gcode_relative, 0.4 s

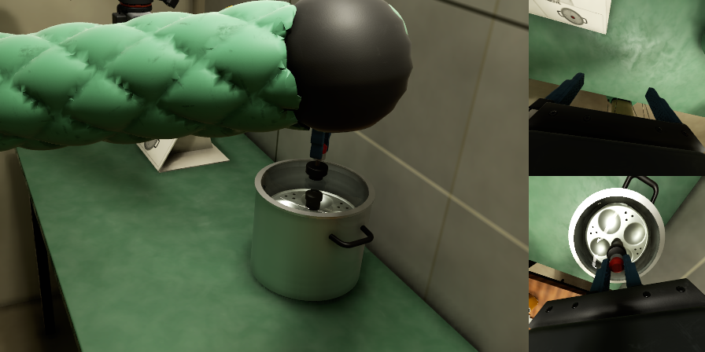R 775 -176 1038, 0 0 -100, 78 62 0, 24. L 583 237 1071, 0 0 -100, 0 -100 0, 110. Base. Camera 190 -975 1485, 46 76 -46, 88 -48 7

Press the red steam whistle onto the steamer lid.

T1 G91 G1 X0.4 Y-0.1 Z-4.9 A0.0 B0.0 C0.0 S0.4
